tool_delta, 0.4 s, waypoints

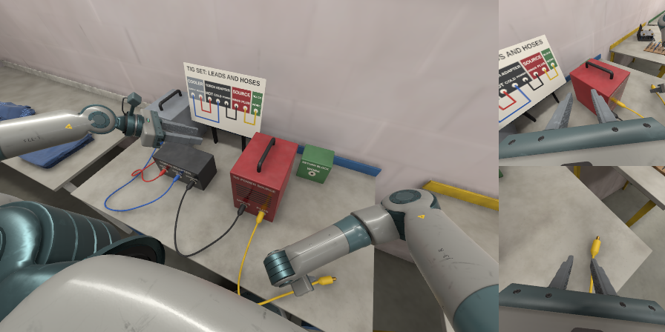R 211 758 137, 51 85 13, 31 -5 -95, 42. L -183 422 486, 77 53 36, 43 0 -90, 46. Base. Head 25 50. Camera 1649, 0 77 64, 100 0 0

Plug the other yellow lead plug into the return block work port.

R538540515489523521500 L500500500 B500500500 E499500
